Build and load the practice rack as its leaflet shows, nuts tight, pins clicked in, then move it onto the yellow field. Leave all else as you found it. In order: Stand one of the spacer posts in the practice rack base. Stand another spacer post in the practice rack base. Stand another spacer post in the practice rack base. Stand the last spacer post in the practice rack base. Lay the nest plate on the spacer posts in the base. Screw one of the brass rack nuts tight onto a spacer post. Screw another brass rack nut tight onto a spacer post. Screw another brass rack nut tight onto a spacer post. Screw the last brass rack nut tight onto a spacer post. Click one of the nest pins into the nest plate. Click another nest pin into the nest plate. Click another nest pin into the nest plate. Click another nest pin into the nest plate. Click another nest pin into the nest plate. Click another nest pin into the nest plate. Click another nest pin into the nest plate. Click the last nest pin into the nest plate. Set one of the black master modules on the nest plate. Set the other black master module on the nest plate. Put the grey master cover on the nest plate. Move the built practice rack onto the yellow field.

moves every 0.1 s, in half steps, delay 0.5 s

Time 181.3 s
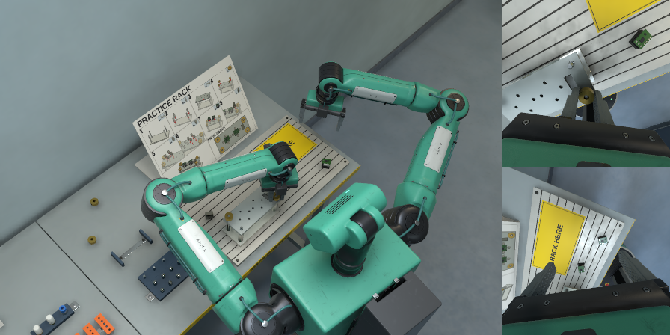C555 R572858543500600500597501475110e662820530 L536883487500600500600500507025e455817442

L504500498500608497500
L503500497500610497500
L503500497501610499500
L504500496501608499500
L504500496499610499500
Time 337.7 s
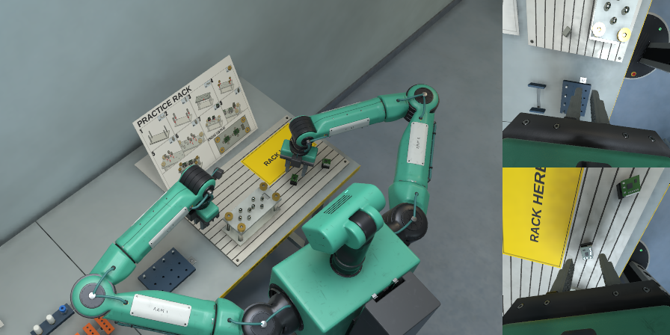C555 R554890517500600500595500470044e644825537 L477861449500600501572500430016e421824380

L477500481
hold
hold
hold
hold
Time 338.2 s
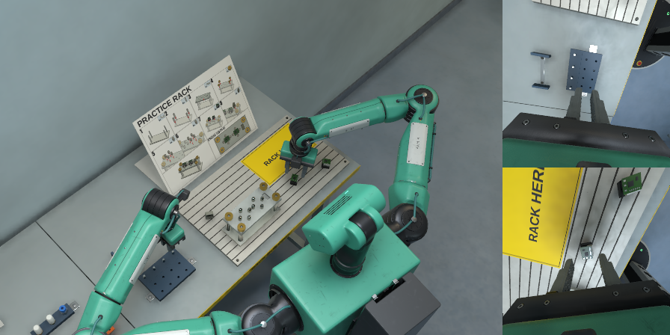C555 R554890517500600500595500470044e644825537 L456861433501600501572500430016e420831352

hold
R503516500500502500500
R504534501
R506542500
R504536498
R503522497
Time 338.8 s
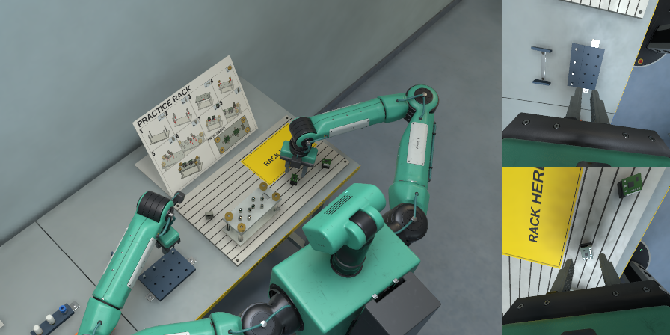C555 R554890517500600500595500470044e644825537 L454861432500600500572500430016e421832348

R501506499
hold
hold
R501498499500500500460 L501498499
R501498499500500500460
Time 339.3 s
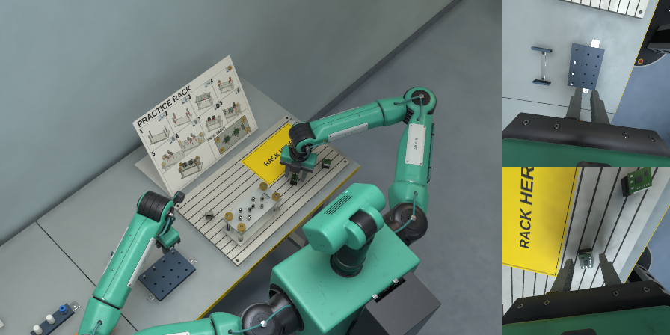C555 R555898517500600500595500469044e643829538 L454861432500600500572500430016e421832348

R501498499500500500470
hold
R503488500
R503468500
R501442499
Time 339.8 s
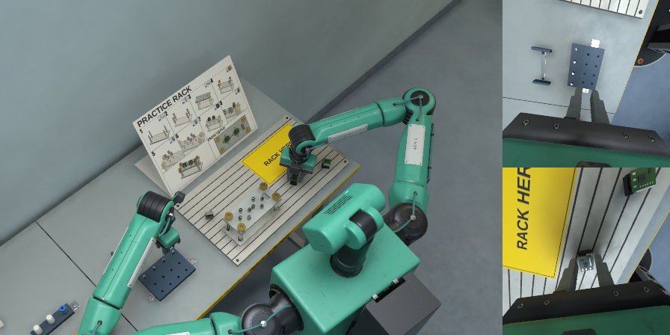C555 R554899517500600500595500469023e643829538 L454861432500600500572500430016e421832348

R501416499e504464493
R497402494500502500500e500454492
R489402485500504500500e485452492
R472422469500508500500e462456497
R451452447499514499500e434462504
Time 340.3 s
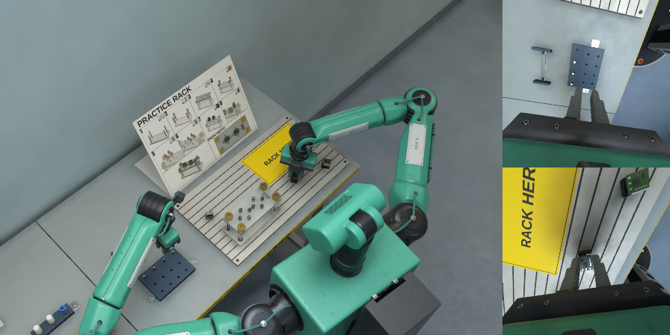C555 R555894517500600500595500469023e644828538 L454861432500600500572500430016e421832348

R438478432499520499500e414466505
R431494424500522500500e405470503
R433498422501522501500e402472497
R433498422499520501500e402474492
R434500424499520501500e402476486
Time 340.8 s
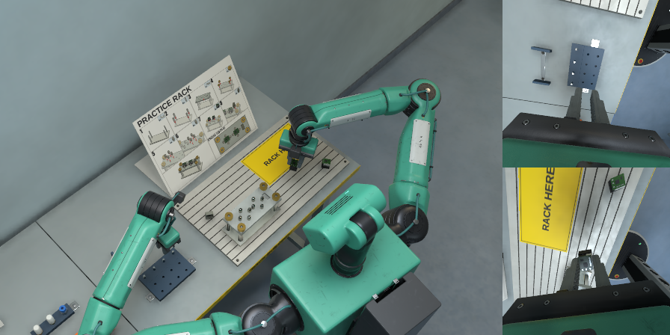C555 R550871513500600500594500465023e641817536 L454861432500600500572500430016e421832348

R433500425499522501500e400478479
R434498424499522501500
R436498425500520500500
R445504436501518501500
R461512456500512503500
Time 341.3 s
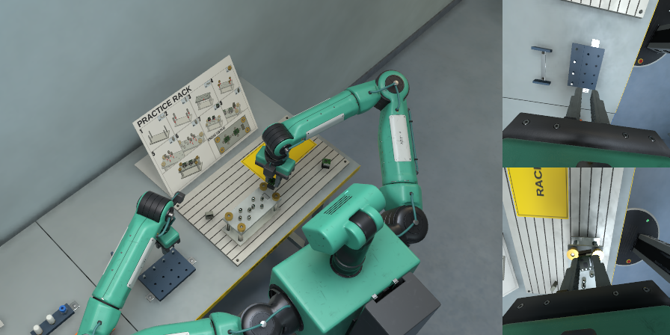C555 R531870492501600500585499447023e615808535 L454861432500600500572500430016e421832348

R482512478499506501500
R497506492
hold
hold
hold
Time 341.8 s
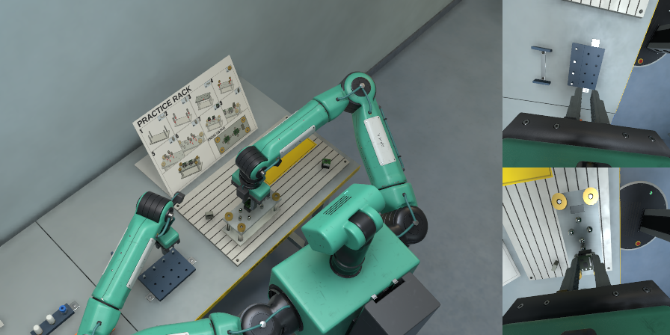C555 R513871474500600501573500432023e589802528 L453861431500600500572500430016e421832348

R500510506
R499520510
R500524508500502500500
R503522503
R504520498
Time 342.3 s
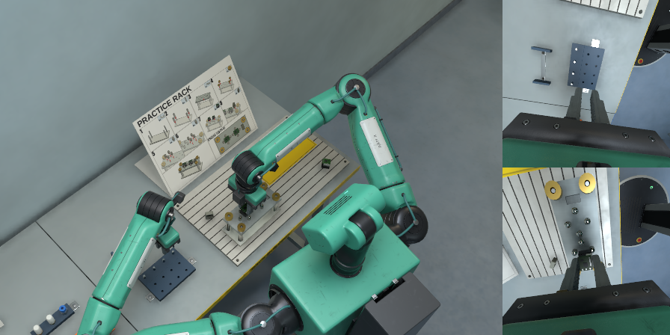C555 R512872472500600500572500431023e585803526 L454861432500600500572500430016e421832348

R504516498
R503508500
hold
hold
R501500499500500500514
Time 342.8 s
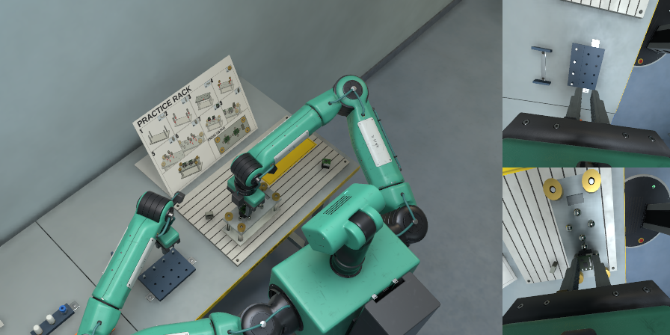C555 R511878473500600500571500430023e584806527 L454861432500600500572500430016e421832348

R501500499500500500507e499496499
R503500500
R503498500
R503486500
R504464501
R523460516500494503518
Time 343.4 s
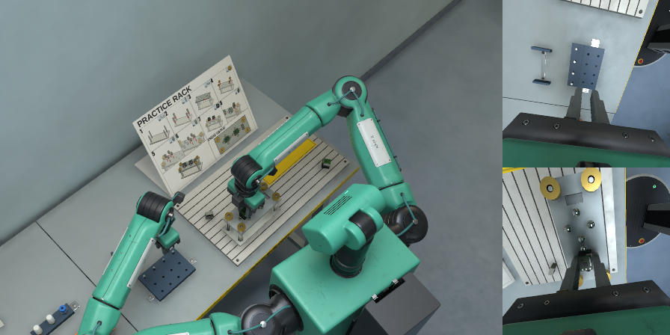C555 R511879473500600500571500430031e584807528 L454861431500600500572500430016e421832348

R554476544501488501500
R577494564500484500500
R584504571500482500500e603520532
R584508571500482500500e609522526
R584508568500482500500e609528521
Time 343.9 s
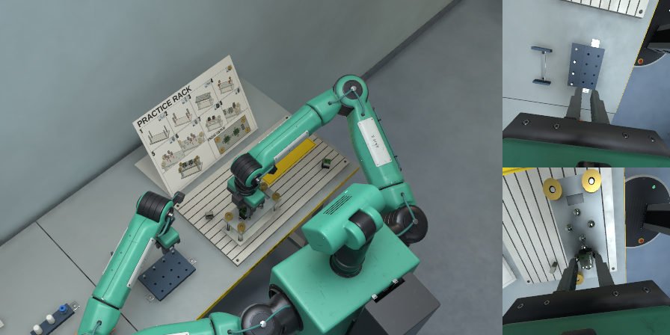C555 R511876473500600500572500430030e585804527 L453861432500600500572500430016e421832348

R584508568500482500500e611530515
R584510571501482499500e609532508
R584510571501482499500e609534499
R584510571500482500500e609536491
R584508571501482499500e606534485
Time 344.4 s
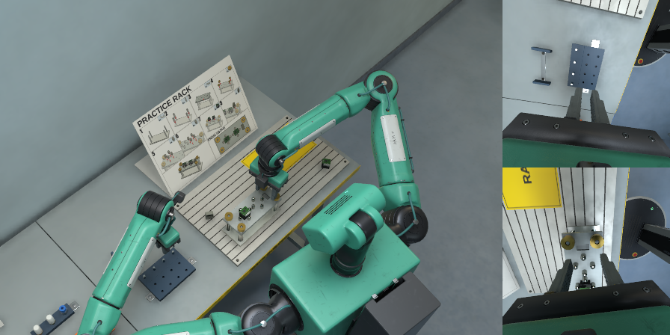C555 R530874490499600500581501441048e610808535 L454861432500600500572500430016e421832348

R584508568501482499500e600536480
R582508570501480499500e594534475
R582510570500482500500
R581516569500482500500
R577526565501484499500
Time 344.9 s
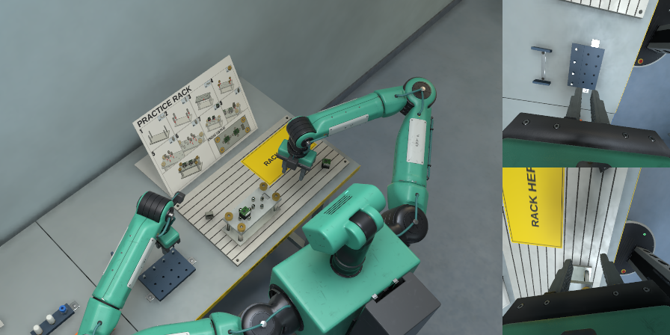C555 R552877509499600500590501456048e641817536 L454861432500600500572500430016e421832348

R557538550501488499500
R531546526501492499500
R510538507
hold
hold
